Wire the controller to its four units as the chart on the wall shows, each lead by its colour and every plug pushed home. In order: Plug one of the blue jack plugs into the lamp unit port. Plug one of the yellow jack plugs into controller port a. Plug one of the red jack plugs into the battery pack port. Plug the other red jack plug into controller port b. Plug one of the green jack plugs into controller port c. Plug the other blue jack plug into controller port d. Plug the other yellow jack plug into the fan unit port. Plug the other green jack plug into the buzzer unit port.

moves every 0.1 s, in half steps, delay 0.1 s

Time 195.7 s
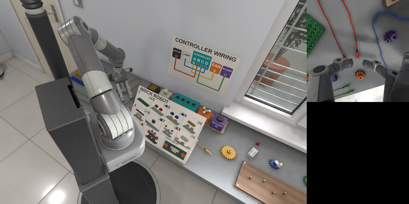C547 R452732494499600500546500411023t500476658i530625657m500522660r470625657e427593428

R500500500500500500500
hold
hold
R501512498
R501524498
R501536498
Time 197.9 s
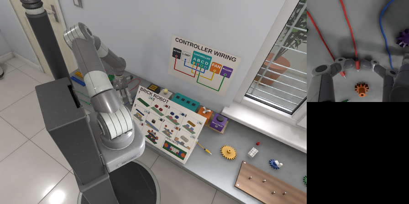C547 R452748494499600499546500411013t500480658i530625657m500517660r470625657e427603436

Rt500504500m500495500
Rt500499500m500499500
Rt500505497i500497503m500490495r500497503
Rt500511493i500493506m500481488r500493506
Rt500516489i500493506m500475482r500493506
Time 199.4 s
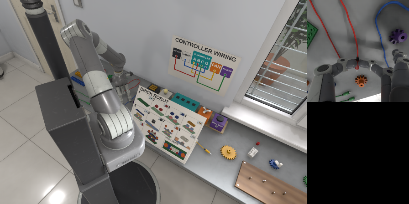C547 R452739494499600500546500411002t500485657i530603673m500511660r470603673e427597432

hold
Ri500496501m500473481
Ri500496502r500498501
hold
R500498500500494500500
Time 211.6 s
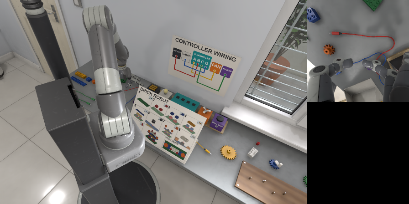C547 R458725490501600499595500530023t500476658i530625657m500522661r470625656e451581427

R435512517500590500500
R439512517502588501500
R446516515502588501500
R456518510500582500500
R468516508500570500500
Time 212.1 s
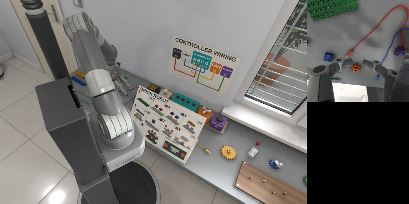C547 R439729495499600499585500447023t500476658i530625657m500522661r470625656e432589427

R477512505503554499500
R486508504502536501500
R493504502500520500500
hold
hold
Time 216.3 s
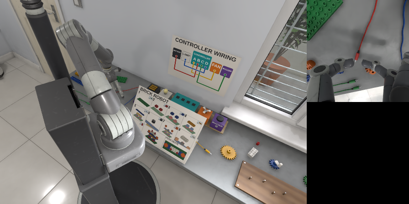C547 R433736497499600499559500419020t500477658i530625656m500521660r470624658e424597429

hold
hold
R503506499500502500500r500502498
R504516499502508501500
R504526499502514501500
R504532499500512500500
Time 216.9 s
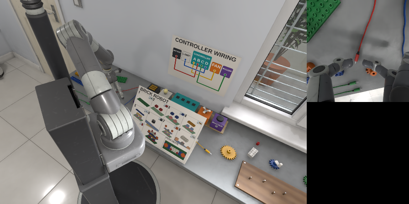C547 R434739498498600500556501417023t500476658i530625657m500522660r470623659e424598429

R503532499500508500500
R503530499
R501524498
R500516500
R500510500
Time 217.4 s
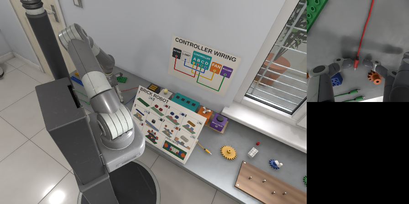C547 R434747497499600500551500414023t500475658i530625657m500522660r470623659e423603433

hold
hold
Rt500504500m500496500r500502498
Rt500505500m500495500
Rt500505500m500495500
Rt500504500m500495500
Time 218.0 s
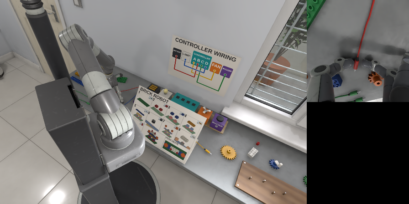C547 R434747497499600500551501414016t500479658i530625657m500518660r470622659e423604433

Rt500503500m500495500
Rt500503500m500495500
Rt500504500m500495500
Rt500504500m500495500
Rt500502498i500499501m500495497r500502498
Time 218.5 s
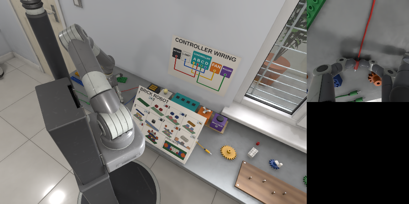C547 R434747497499600500551501414007t500483658i530625657m500513661r470622660e423604433

Rt500508494i500496504m500485490r500499501
Rt500514490i500492507m500476482r500495504
Rt500515490i500491507m500476483r500492506
Rt500516490i500492507m500474482r500491507
R500494500i500492506
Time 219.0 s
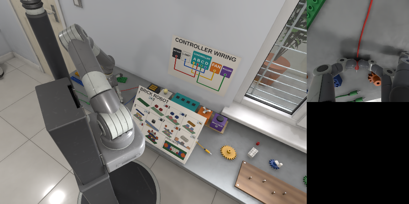C547 R434747497499600500551500414003t500484657i530618663m500511659r470617663e423604433

R500490500i500492506r500492506
R500484500i500492506
R502478501i500493505r500496503
R501470503
R499464502i500499500r500498501
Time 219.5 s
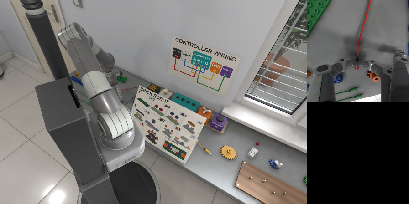C547 R434743497499600500551500414003t500484657i530608670m500510660r470609669e423601432

R500466500
R500472500
R500484500r500497502
Rr500496502
hold
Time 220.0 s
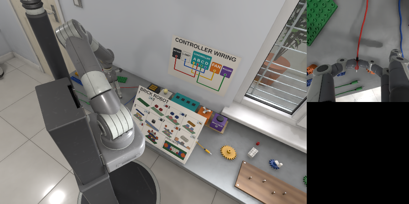C547 R434736498498600500551501414003t500484657i530602674m500510660r470606671e423597428

hold
R506490500500490500500r500497502
R513480500500478500500r500496502
R519462500500462500500
R525448500498444499500
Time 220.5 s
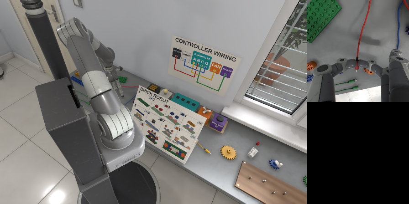C547 R436733498499600500561501421003t500484657i530602674m500510660r470600674e425595428

R534430501498426499500r500498501
R541418504500414500500
R549412505500408500500
R556410505498406499500e564450474
R561412502498406499500e563454471
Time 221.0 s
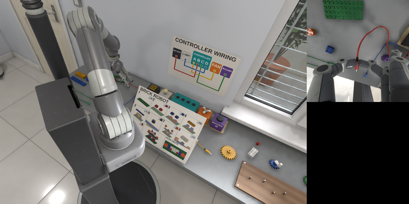C547 R447712498500600499599500486003t500484657i530602674m500510660r470598676e441581423

R563416497498408499500e564458469
R565420495498410499500e560464468
R565422497498414499500
R567430496498416499500
R570438493500416500500
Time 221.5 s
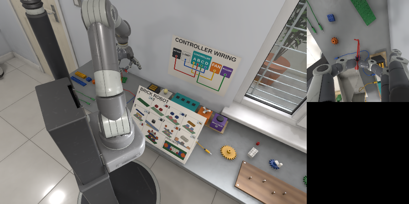C547 R466690497501600500575499566003t500484657i530602674m500510660r470597676e458570414

R575450486501416498500
R576464478503418499500
R575474473503420499500
R576482472505422498500
R574488471508426501500
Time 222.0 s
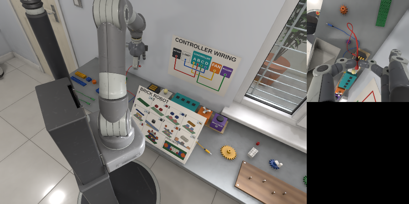C547 R487679492501600504505496600003t500484657i530602674m500510660r470597676e470564405

R573502466510434501500
R574514465514440503500
R570528463516450508500
R570542459519462511500
R567556456521470512500
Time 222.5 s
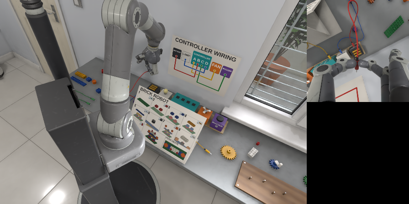C547 R507682484492598515451483586003t500484657i530602674m500510660r470597676e480561396

R570564452521474514500e551510505
R571570449518478515500
R574578446518478515500
R576582442517478517500
R573582437517478517500
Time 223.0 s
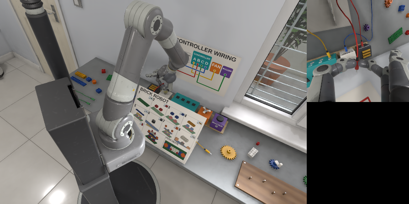C547 R525702470473592529437461567003t500484657i530602674m500510660r470597676e497565398

R568580435517478517500
R560578432517480519500
R556578433513482517500
R548574441511486512500e602574468
R540568453507490509500e593570452
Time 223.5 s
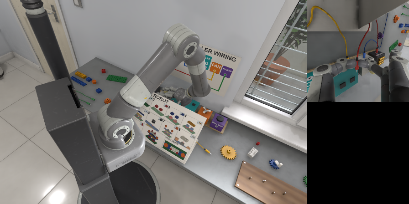C547 R542723453453581534434442548003t500484657i530602674m500510660r470597676e529582397

R531558466e573560456
R524548481502498501500e549546469
R514536496e531534483
R509524505e520526492
R506514506e513516494
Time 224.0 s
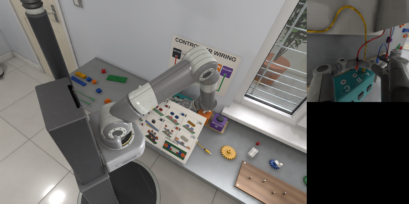C547 R549737447449578535435438543003t500484657i530602674m500510660r470597676e547597388

R504506506e508510494
R502502505e503506499
R502500505e502504501
hold
hold
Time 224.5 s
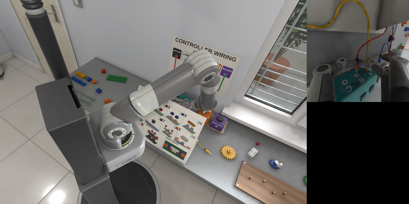C547 R550738449449579535434438544003t500484657i530602674m500510660r470597676e549600387

R500500500
hold
R500500500500498500500
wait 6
R501498504
R502498507
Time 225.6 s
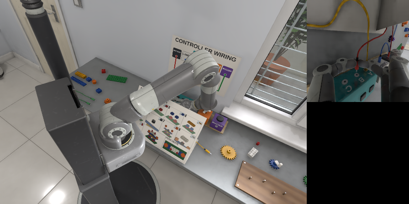C547 R550738449449579534434438543003t500484657i530602674m500510660r470597676e549600387

R504498508
R504500506
R504500506
R504500508
hold
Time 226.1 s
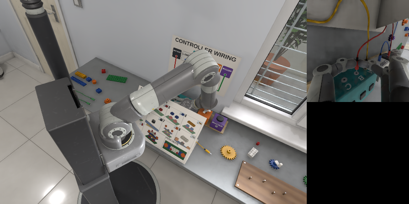C547 R551738450449579534434438543003t500484657i530602674m500510660r470597676e549600388

R501500504
hold
R500500500
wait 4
R501500503
R504500506
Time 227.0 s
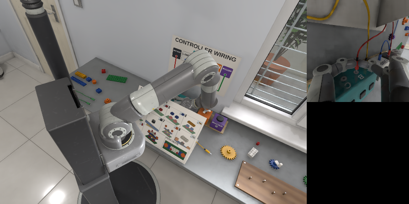C547 R551738451449579534434438543003t500484657i530602674m500510660r470597676e549601388

R507500509
R509498512
R508498513
R508500513
R508500513
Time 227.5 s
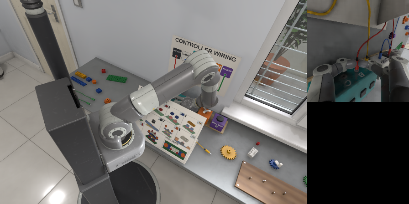C547 R552738453449579534434438543003t500484657i530602674m500510660r470597676e550602389

R508498513
R505498510500500500500
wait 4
R504500506
R503500503
R501500503
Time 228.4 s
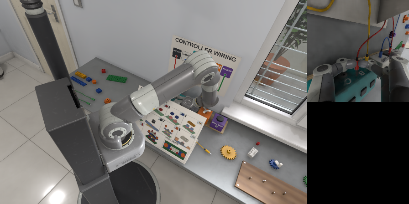C547 R553738454448579534434438543003t500484657i530602674m500510660r470597676e550602390

R498500499
R499500497
R497500497
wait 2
R497500497501500503500t500508496i500503498m500486491
R497500497502500505500t500501500i500501500m500499500
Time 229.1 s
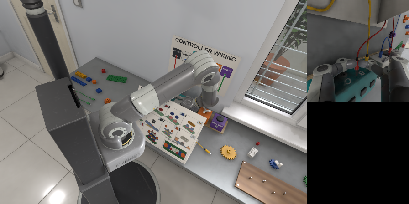C547 R553738454449579534434438543003t500484657i530602674m500510660r470597676e550602390

Rt500498500m500501500
Rt500497500m500503500
Rt500496500m500504500
Rt500492500i500507496m500510500r500508496
R501498496t500491500i500513491m500509500r500516491
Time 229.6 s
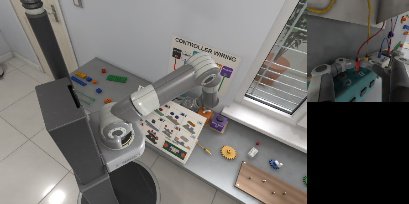C547 R552738454447577535435436542010t500481658i530602674m500514660r470598676e551603389

R504494495t500495500i500511492r500520487
R508486490t500499500i500510493r500516489
R507476487499502497500i500511491r500510492
R500466487497506497500i500510492r500508493
R487458493496510494500i500507494r500506495
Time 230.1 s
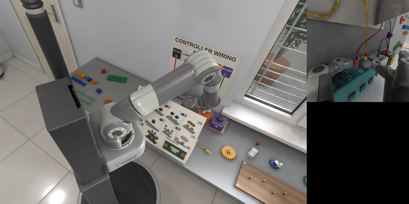C547 R554734452448578535435437544023t500475657i530619662m500522660r470620661e549600387

R469454510493518489500
R448454528488526485500i500501499
R423460549484530484500e408420540
R407468565483532483500i500502498e397430553
R404478568484530486500e402446555
